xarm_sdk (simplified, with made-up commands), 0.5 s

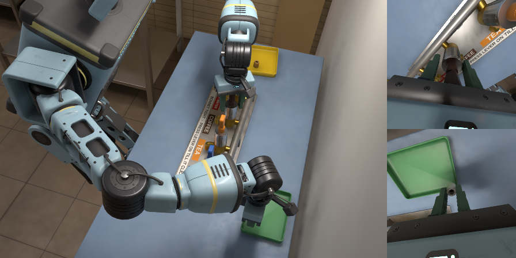R 604 -318 75, 0 0 -100, -6 -100 0, 19. L 474 24 123, 0 0 -100, -89 -46 0, 48. Base. Camera 573 -822 1033, -16 61 -77, 97 26 0
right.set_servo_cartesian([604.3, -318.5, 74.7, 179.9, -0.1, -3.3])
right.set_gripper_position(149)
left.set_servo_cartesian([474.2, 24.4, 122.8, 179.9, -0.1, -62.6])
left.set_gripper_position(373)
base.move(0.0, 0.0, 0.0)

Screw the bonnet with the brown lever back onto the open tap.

right.set_servo_cartesian([604.6, -318.3, 75.2, 180.0, -0.1, -3.3])
right.set_gripper_position(73)
left.set_servo_cartesian([474.1, 24.5, 123.2, 180.1, 0.2, 0.8])
